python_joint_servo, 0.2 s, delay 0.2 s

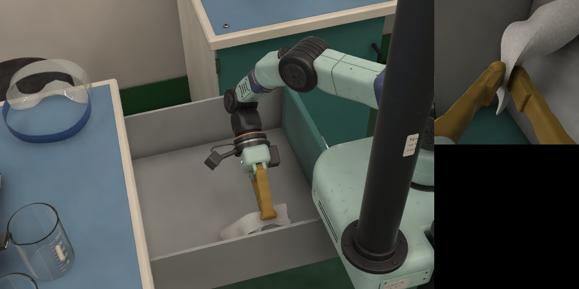R joints -38 83 61 33 88 -68, 156 229 69, -85 3 -52, 52 -2 -85, 5. Torso joints 580. Camera -449 408 889, 70 -11 -71, -23 -97 -7
arm.servo_j([-0.657, 1.456, 1.059, 0.578, 1.533, -1.183])
arm.gripper.move(0.005)
torso.move(0.580)

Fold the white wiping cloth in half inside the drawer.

arm.servo_j([-0.662, 1.558, 0.955, 0.619, 1.621, -1.183])
arm.gripper.move(0.007)
